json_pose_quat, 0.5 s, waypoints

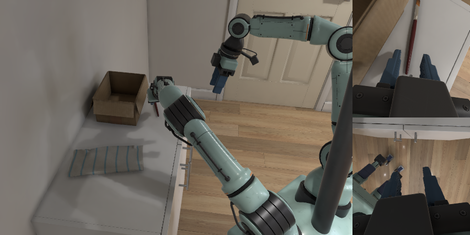R 374 -57 251, 10 23 -97, 85 -53 -4, 40. L 617 25 74, 58 -28 -77, -43 -90 0, 36. Camera -255 629 877, 59 -48 -64, -61 -79 3
{"right": {"position": [0.374, -0.057, 0.251], "rotation": [0.076, -0.870, -0.477, -0.097], "gripper": 0.040}, "left": {"position": [0.617, 0.025, 0.074], "rotation": [0.075, 0.918, -0.207, 0.331], "gripper": 0.036}}

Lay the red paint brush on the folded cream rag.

{"left": {"position": [0.656, 0.004, 0.018], "rotation": [0.078, 0.915, -0.211, 0.334]}}
